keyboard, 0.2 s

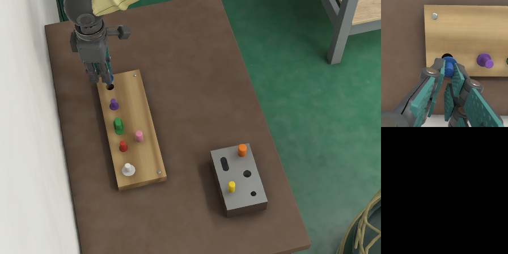R -234 1201 911, 0 100 0, -4 0 -100, 12. Camera 2097, -1 85 53, 100 2 0

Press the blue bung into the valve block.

> r2 x11
